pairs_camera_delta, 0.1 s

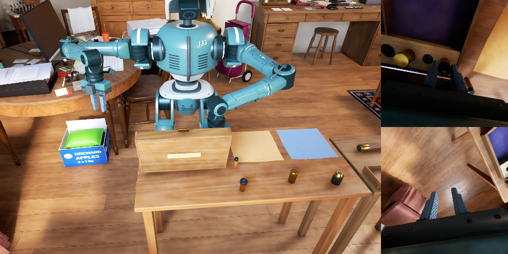R -378 -81 1091, -4 85 52, 93 22 -29, 30. L 97 92 1079, 0 81 59, 100 -4 7, 26. Base. Camera 1529, 0 -81 -59

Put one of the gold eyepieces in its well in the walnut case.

L: position x=+0 y=+5 z=+4 grip=-10 | base forward=+0 left=+0 turn_left=+0.0
